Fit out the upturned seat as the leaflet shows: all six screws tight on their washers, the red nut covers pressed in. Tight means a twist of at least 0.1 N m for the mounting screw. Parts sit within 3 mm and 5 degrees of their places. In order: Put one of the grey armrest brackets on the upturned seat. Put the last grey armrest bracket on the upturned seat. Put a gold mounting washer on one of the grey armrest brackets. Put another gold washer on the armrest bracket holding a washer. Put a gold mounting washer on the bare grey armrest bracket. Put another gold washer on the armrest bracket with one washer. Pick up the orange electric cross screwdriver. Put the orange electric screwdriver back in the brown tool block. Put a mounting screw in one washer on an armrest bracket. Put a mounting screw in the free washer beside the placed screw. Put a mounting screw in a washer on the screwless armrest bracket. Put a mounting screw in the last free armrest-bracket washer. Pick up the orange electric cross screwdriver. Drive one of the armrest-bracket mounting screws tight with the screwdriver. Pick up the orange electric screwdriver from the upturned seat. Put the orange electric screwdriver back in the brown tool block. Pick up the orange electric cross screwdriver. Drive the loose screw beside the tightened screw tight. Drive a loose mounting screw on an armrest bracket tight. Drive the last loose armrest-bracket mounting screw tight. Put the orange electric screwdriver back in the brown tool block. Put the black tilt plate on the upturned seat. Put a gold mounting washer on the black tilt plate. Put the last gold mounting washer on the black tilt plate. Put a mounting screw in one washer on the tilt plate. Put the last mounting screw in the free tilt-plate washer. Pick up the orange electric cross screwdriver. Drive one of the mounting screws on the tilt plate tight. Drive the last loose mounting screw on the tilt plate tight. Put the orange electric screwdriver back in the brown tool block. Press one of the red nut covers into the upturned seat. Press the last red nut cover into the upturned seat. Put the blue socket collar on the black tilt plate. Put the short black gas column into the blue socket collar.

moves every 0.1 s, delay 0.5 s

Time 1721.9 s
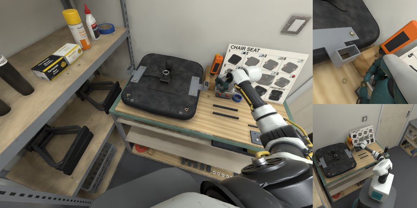C551 R597638394500600503480497598005t517532607i518560608m506544568r490541560l479540555e599594288 E480550

R452496499499485500500m500500501r500500501l500499501
R452496499499485500500r500499501
R453496500500485500500m500500502
R452496500500484500500
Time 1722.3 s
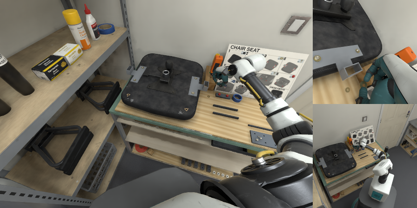C551 R586625392499600502466498594005t518532607i518559608m506544567r490542559l479541554e602589288 E480550

R452497501500485500500
R452498502499486499500
R453501504500486499500
R454503504500487500500
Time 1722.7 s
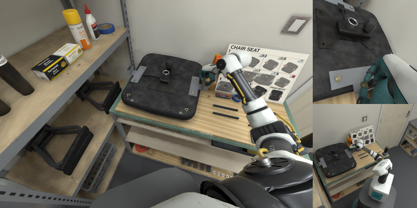C551 R561628394499600501446499584005t517532607i518560608m506544567r490542559l478540554e586602297 E480550

R454504505500487500500
R453503505500487500500
R452503505500487500500
R452504504500487500500
